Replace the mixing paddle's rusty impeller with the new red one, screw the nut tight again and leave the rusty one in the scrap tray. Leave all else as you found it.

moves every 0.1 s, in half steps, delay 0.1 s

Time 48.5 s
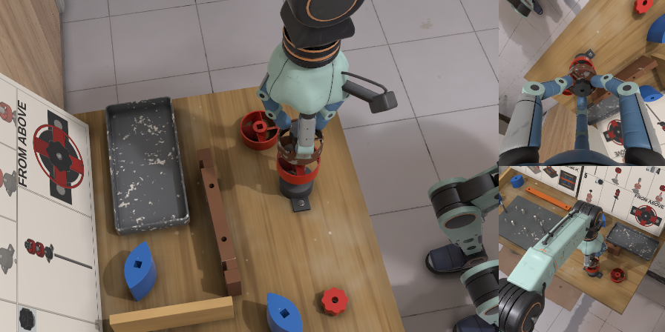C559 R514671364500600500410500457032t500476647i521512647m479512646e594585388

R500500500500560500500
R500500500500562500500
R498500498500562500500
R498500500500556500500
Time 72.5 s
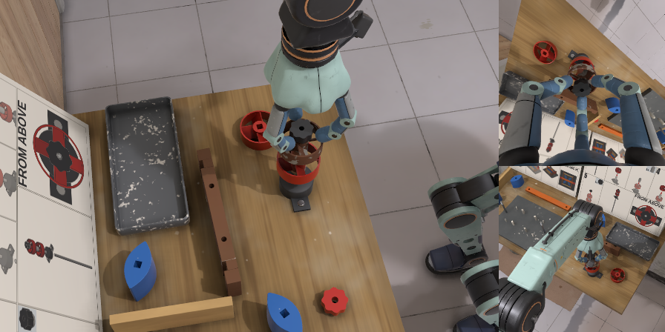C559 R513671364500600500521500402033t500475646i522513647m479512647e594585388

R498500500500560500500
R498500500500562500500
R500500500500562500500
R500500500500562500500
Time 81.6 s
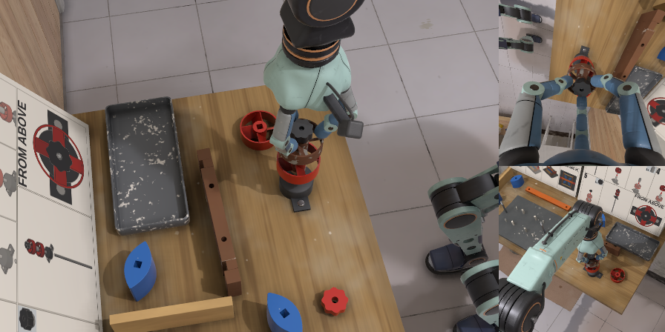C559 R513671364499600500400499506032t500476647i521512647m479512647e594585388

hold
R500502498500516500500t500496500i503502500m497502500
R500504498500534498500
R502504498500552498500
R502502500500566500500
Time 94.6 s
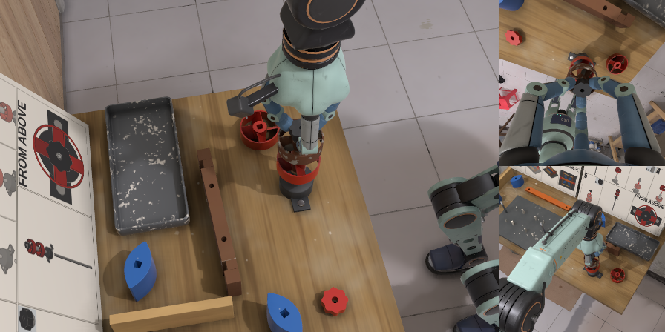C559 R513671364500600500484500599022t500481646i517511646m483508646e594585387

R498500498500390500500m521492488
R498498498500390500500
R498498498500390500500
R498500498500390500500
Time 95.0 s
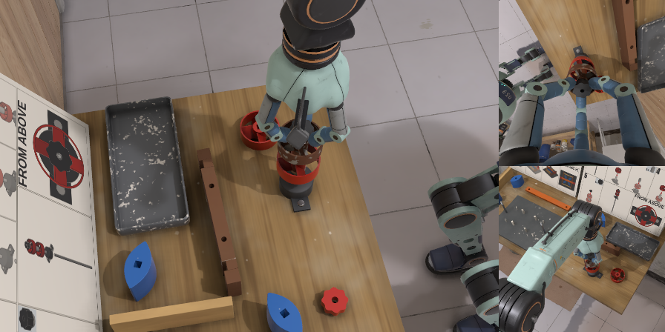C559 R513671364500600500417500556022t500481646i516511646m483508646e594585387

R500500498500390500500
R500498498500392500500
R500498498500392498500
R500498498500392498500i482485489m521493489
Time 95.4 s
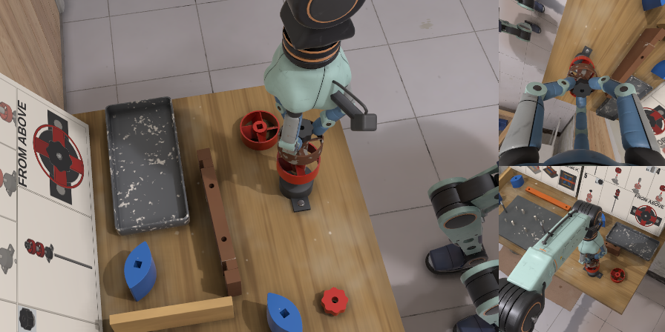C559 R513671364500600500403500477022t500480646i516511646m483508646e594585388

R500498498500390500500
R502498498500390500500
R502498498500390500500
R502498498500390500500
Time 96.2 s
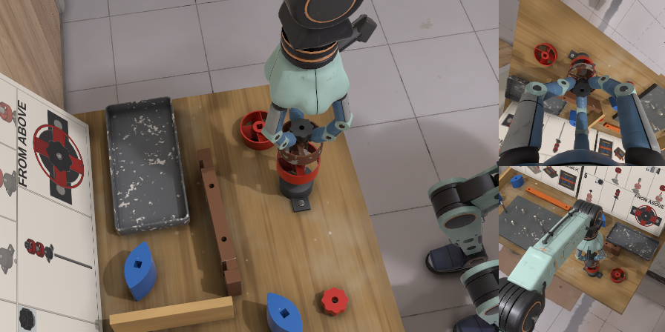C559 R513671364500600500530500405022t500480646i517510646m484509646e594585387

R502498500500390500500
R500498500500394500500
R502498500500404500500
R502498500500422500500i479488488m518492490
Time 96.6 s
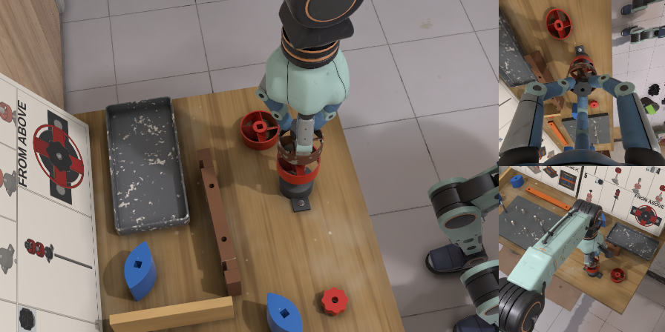C559 R513671364500600500590500456022t500480646i519509646m486510645e594585387

R500498500500440500500
R500498502500458500500
R500498502500478500500
Rt500512495i481490490m515493493
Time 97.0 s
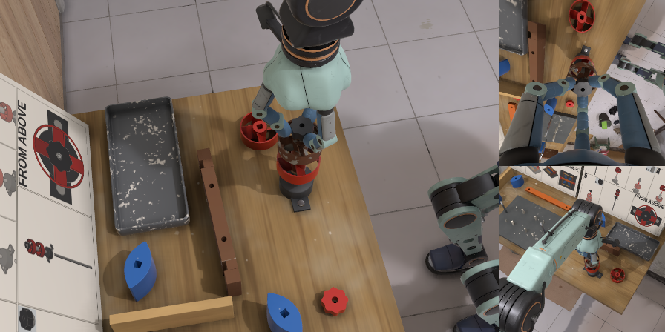C559 R513670364500600500600500502022t500480646i519509646m486510645e594585388

Rt500513494i479489488m516492491
R500500500t500509496i483491491m512495494
Ri484491492
R500496500
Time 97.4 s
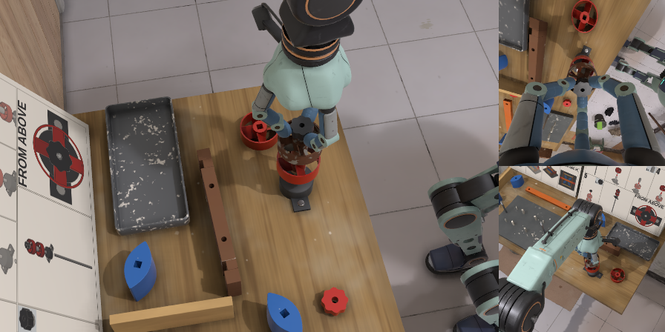C559 R513670364500600500600500505023t500480646i518510646m485510646e594585388

R500492500500502500500
R500488500500516500500
R500486500500530500500
R500484500500538500500
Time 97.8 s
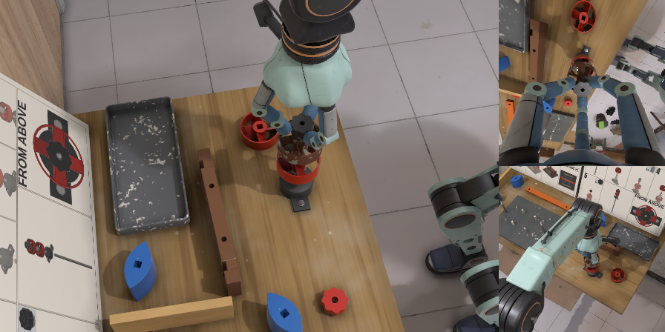C559 R513669364500600500600500500023t500480646i518510646m485510646e594585388

R500482500500540500500
R500484500500538500500t501511496i481490490m515494493
R502486498500538500500t501512494i479489488m516493491
R504486494500538500500t501511495i481490490m514494493
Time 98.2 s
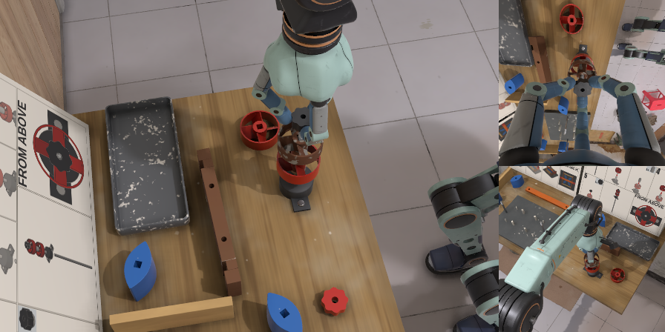C559 R513665364500600500596500472023t500480646i518510646m485510646e595584388

R505486490500538500500t501510496i482491491
R507488483500538500500t501511495i480489489m515493492
R510488479500538498500t501513495i479488488m517492491
R514490475500538498500t501514494i478488487m518492490
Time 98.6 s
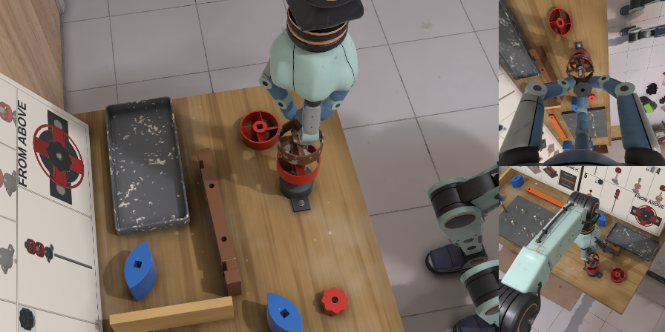C559 R514662361500600500584500445022t500480646i518510646m485509646e596584387

R516492471500538500500t501514494
R516494469500538500500t501513494
R517496465500538500500
R517502463500538500500
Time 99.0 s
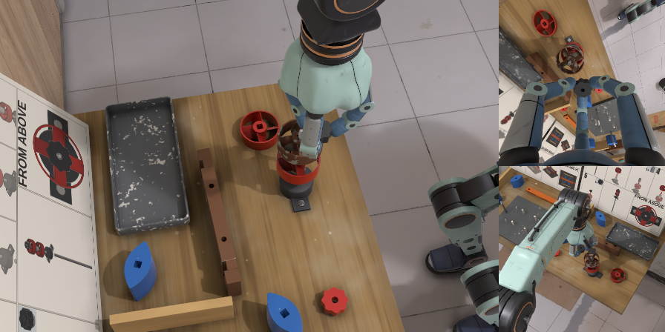C559 R518660355500600500564500423022t500481646i518510646m485509646e598583386

R519506462500536500500
R517510465500538498500
R515516467500538498500
R514524473500538500500
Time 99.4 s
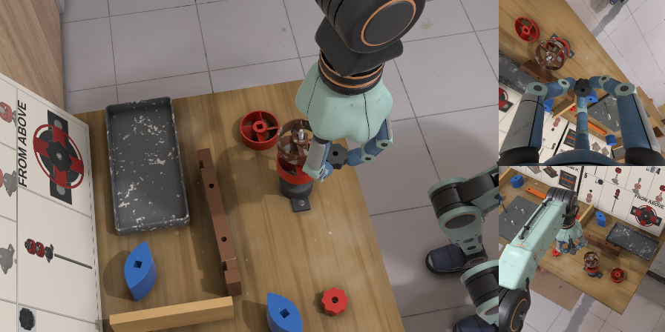C559 R522662347500600500540500408022t500481646i518510646m485509646e599583383

R514530475498538500500
R513538481498538500500
R509544483500538500500
R507550487500538500500t501511495i480489489m515494493
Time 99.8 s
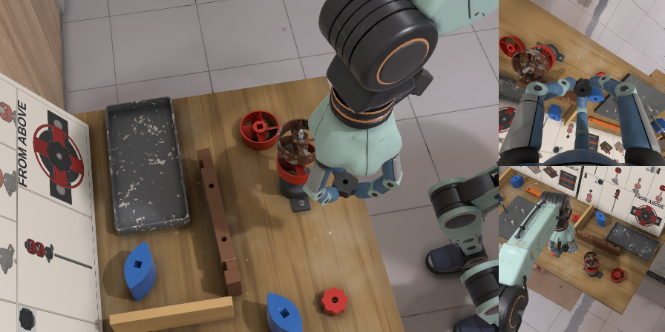C559 R525668342500600500512500401022t500481646i518510646m485509646e599583381

R503552490500538500500t501509496i482491490m513495494
R504556494500538500500t501508496m512496495
R504560496500538500500t501508496i482490490
R502560496500538500500t501509496
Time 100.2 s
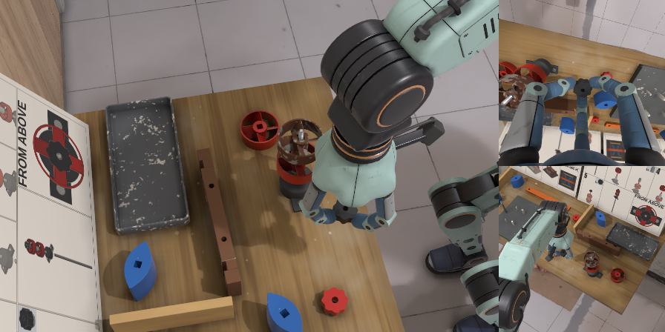C559 R526680339500600500483500401023t500480646i518511646m484509646e596586379

R502560496500538500500t501509496
R500556498500538500500t501509496
R498552502500536500500t501509496
R498542502498522502500t501510496i481489489m515495493
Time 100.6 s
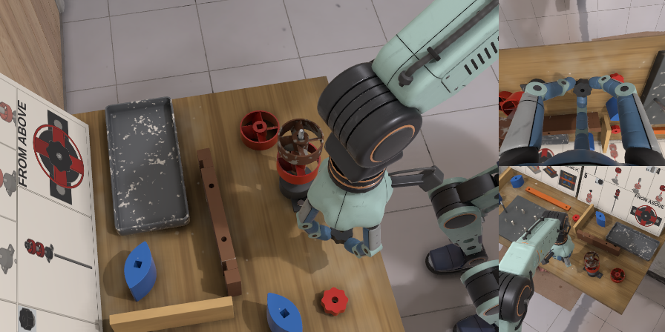C559 R526693339501600500455501410023t500480646i517511646m484509646e592589377

R502534500t501508496i483490490m513496494
R502524500500500500500t501508496
R500518500t501508496
hold
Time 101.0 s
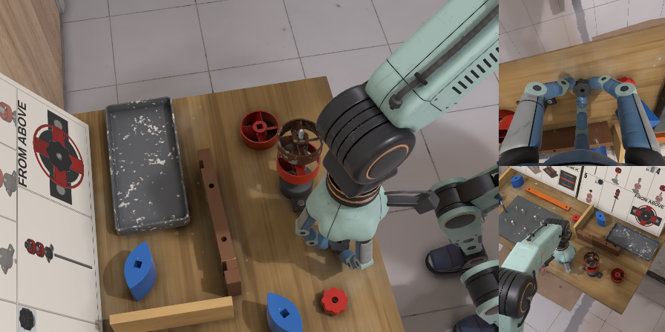C559 R526700339500600500447500415023t500480646i517510646m484509646e590592375

hold
R500500500
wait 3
R500502502
R500504502
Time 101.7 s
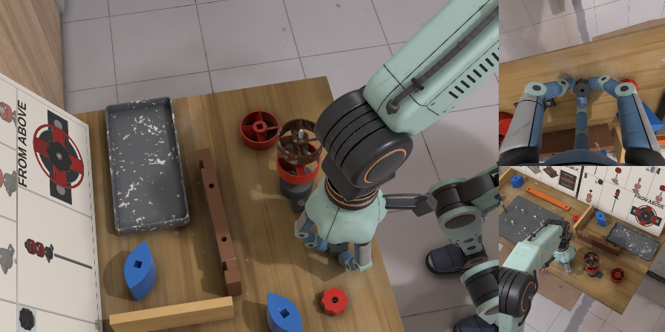C559 R526702339500600500447500415023t500480645i517510646m484509646e589592375

R500504500
hold
R500502500
R500504500
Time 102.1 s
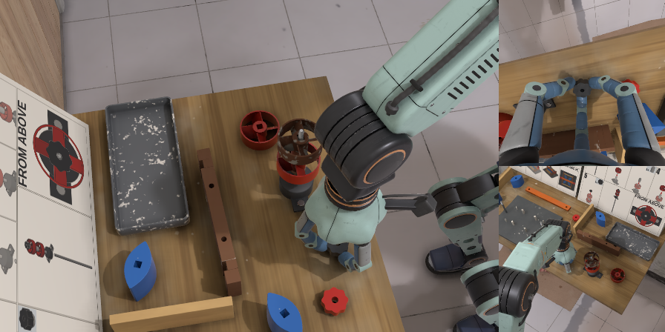C559 R526702339500600500447500415023t500480645i517510646m484509646e589592375

R500504500
R500504500
R500504500
R500504500
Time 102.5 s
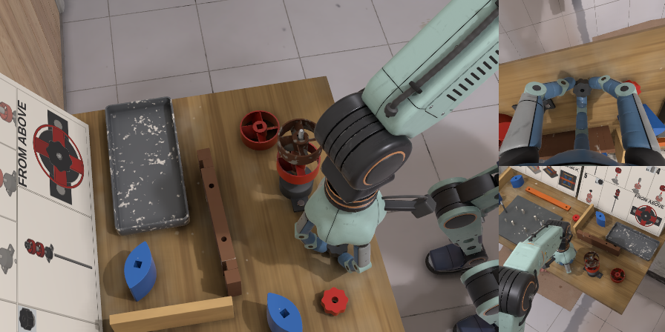C559 R526703339500600500447500415023t500480645i517510646m484509646e589593375

hold
R500504500
Rt501510496i481488489m515496493
R500500500t501512496i479487488m517495492
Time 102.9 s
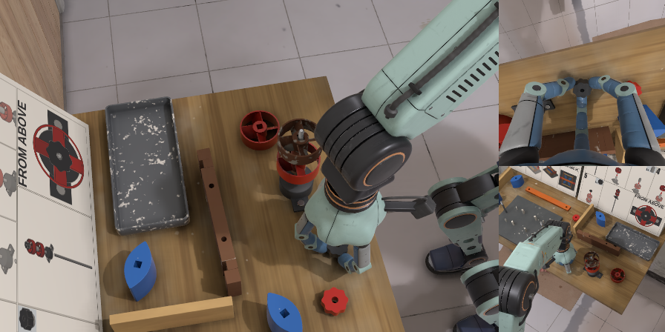C559 R526704339500600500447500415023t500480645i517510646m484509646e589593375

Rt501513495m518495491
Rt501513495i480488488
Rt501512495i480488489
Rt501512495m518494491
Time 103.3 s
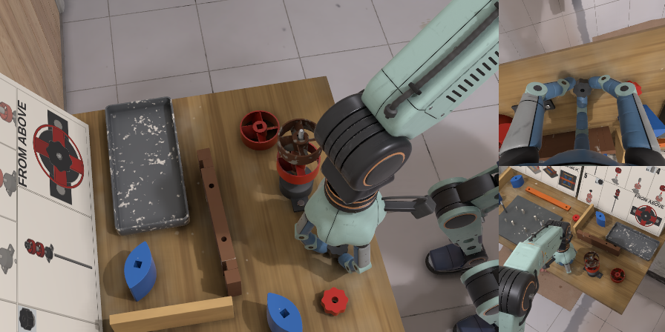C559 R526704339500600500447500415022t500480646i518510646m485509646e589593375

hold
Rt501509496i484491492m514495494
Rt500503499i494497498m505498498
R500500500t500499500i501500500m499501500
R500496500t500497500i503501500m497502500
R498486500t500495500i504502500m496503500
R498466500t500482500i514508500m484509500
R498448502t500478500i518511500m480511500
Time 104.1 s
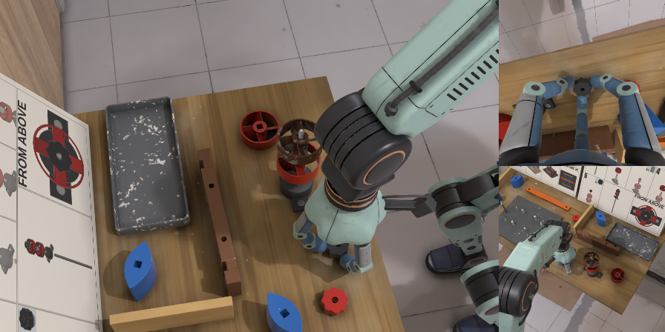C559 R526702339500600500447500415029t500477646i521512647m482511646e589592375

R500434502
R500424504m491505500
R500420504t500498500
R498422506
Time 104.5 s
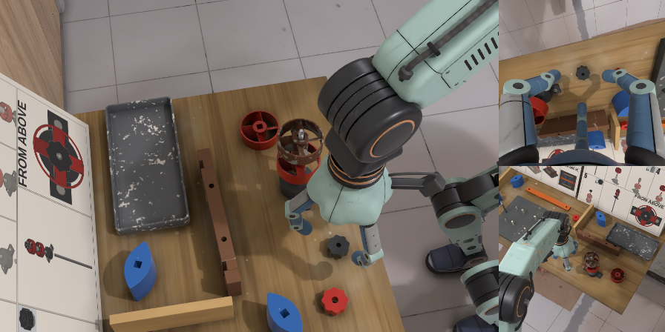C559 R526688339500600500447500415071t500455646i538522647m463522646e594588378

R495422508
R493426511502502500500
R493432515502512500500
R492438521500522500500
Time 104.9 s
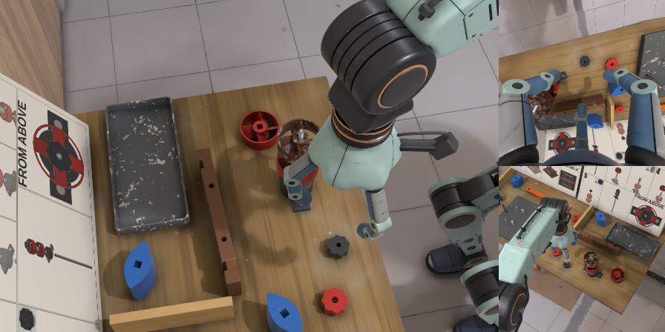C559 R525671341500600500447500415073t500455646i539522647m462522646e598584381

R488448527500526500500
R484456531500528500500
R481468534500528500500
R481478536500526500500
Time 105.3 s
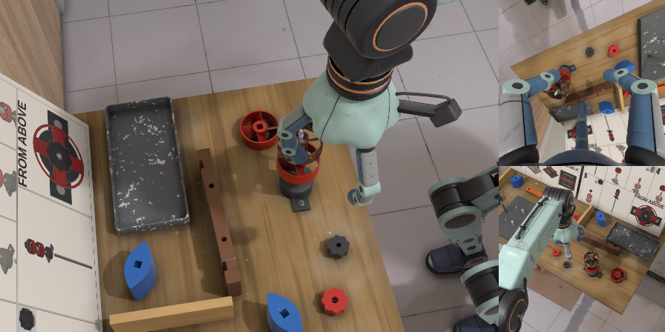C559 R522659347500600500432500427073t500455646i539522647m462522646e600582383

R481490538500526500500
R481496536500528500500
R483506534500528500500
R482512532500528500500
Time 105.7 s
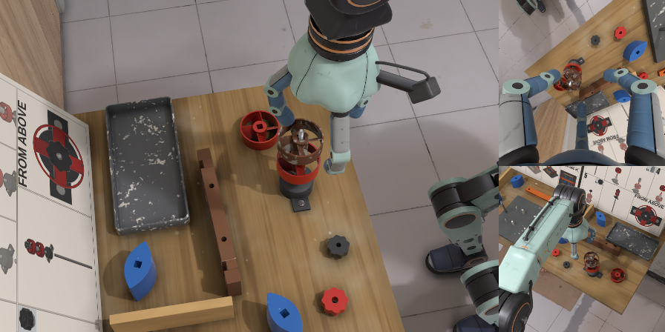C559 R518656355500600500419500442073t500455646i539522647m462522646e599582386

R486518529502526500500
R488524525502526500500
R489530519500526500500
R491532515500528500500
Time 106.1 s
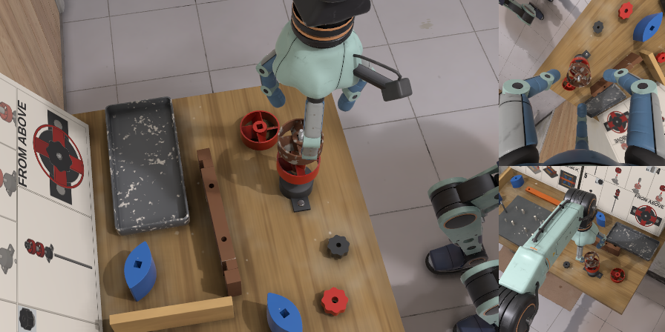C559 R515660361500600500408500460073t500455646i539522647m462522646e596583387

R495534510500528500500
R496534506500524500500
R498534502500514500500
R498536500
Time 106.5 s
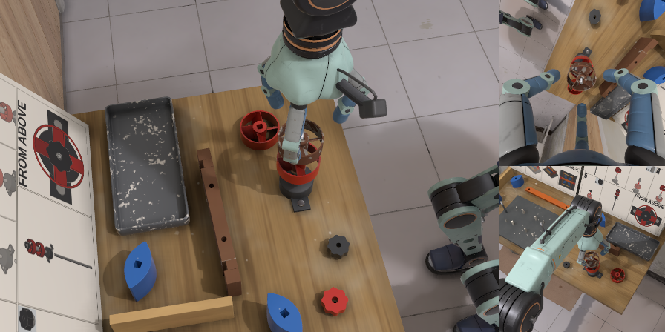C559 R514667363500600500402500479073t500455646i539522647m462522646e594585388

R500534500
R500528500
R500522500
R500516500
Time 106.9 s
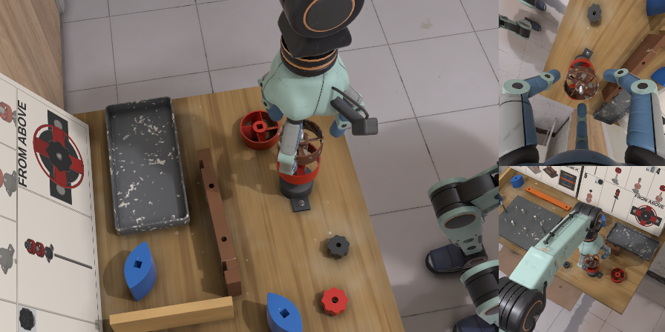C559 R513675363500600500402500481073t500455646i539522647m462522646e593586387

R502510500
R502508500
R500504500
hold
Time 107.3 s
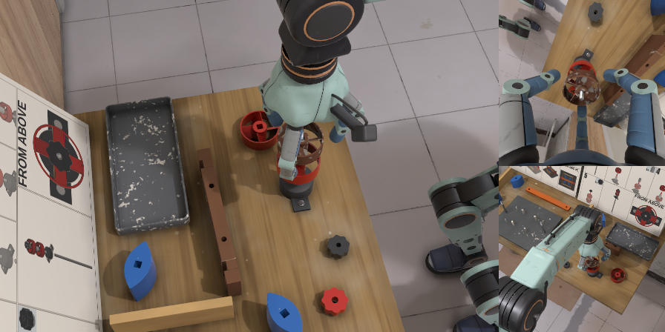C559 R514677363500600500402500481073t500455646i539522647m462522646e592586387

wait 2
Rt500505500i496497500m504497500
hold
Rt500505500i496498500m504498500
Rt500504500i495498500m504498500
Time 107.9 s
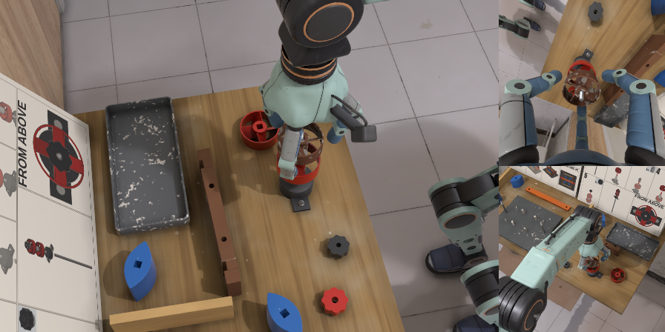C559 R513678363500600500402500481067t500459646i536521647m464521647e592587387

Rt500504500i495498500m504498500
Rt500504500i496497500m504498500
Rt500504500i496497500m504498500
Rt500504500i496497500m500499500
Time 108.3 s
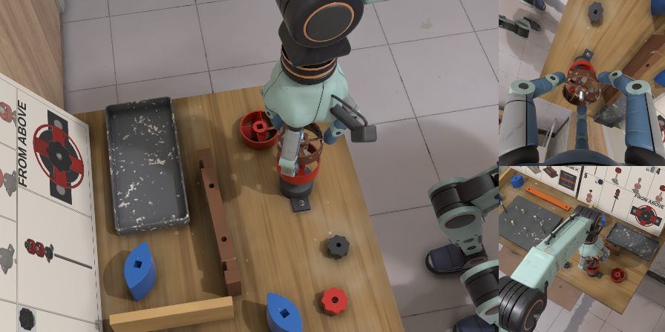C559 R513677363500600500402500481057t500464646i531518647m468519647e592587387

Rt500501500i498499500m501499500
Rt500506498i491495497m510494497
Rt500513496i483491494m518490494
Rt500517494i479488491m522487491
hold
Rt500516495
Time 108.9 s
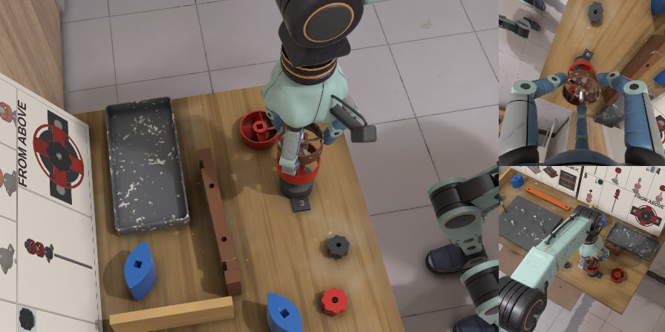C559 R513678363500600500402500481052t500466646i528516646m469518646e592587387

Ri481489492
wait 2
R500496500
R500492500
R500490500
R500488500
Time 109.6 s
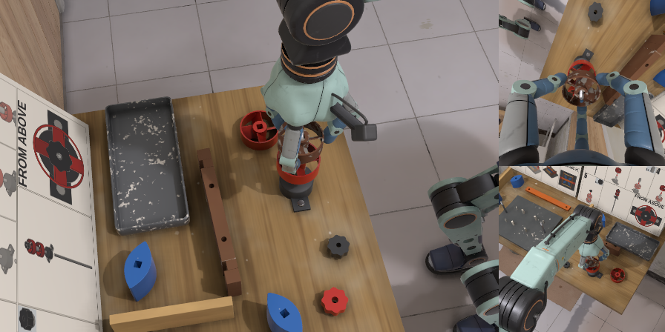C559 R513677363500600500402500481052t500466646i528516646m469518646e592586387

R500488500
R500486500
R500486500
R502488500
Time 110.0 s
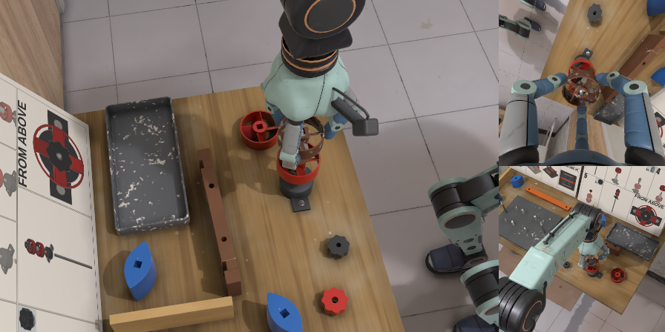C559 R513674363500600500402500481051t500466646i528516646m469518646e593586387

R502490500
R500490500
R500490500
R500488500
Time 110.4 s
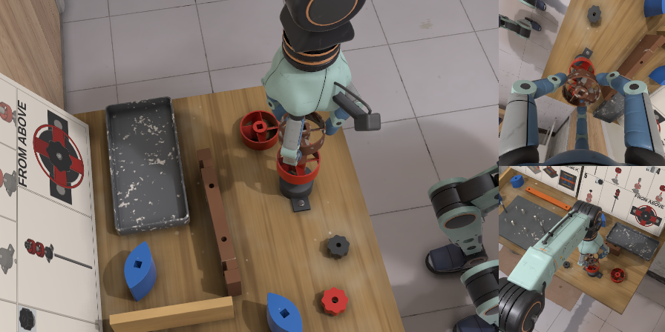C559 R514672363500600500402500481051t500466646i528516646m469518646e593585387

R500488500
R500488500
R500488500
R500488500
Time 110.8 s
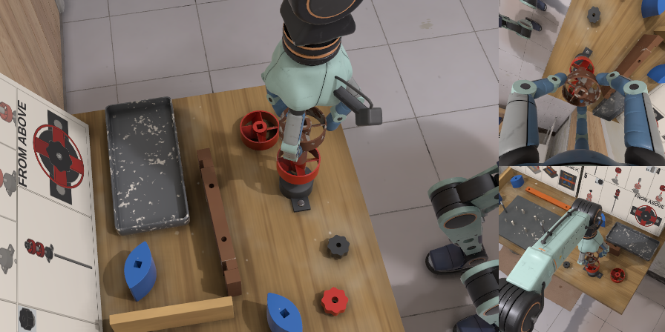C559 R514669363500600500402500481051t500466646i528516646m469518646e594585388

R500490500
R500490500
R500492500
hold
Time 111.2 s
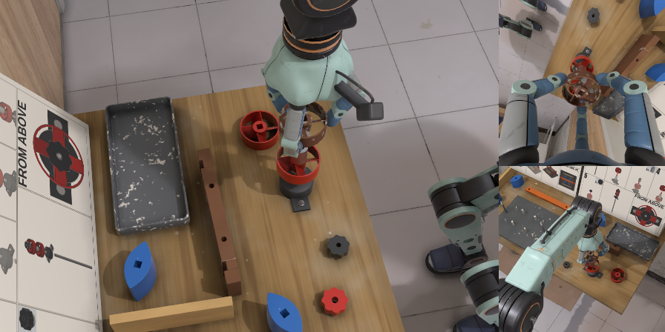C559 R514667363500600500402500481051t500466646i528516646m469518646e594585388

R500498500
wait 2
R498496500
R498494500
R494492500
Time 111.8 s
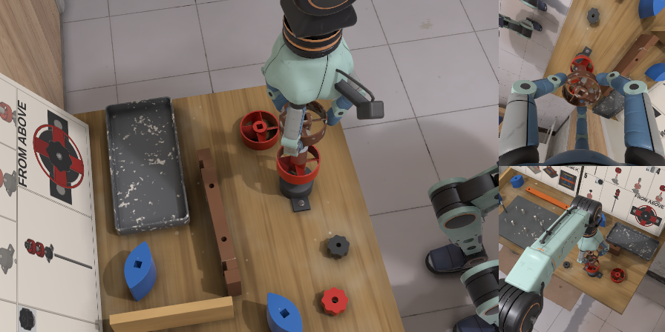C559 R513667363500600500402500481051t500466646i528516646m469518646e594585388

R492490503
R486490505
R478490506
R469488509
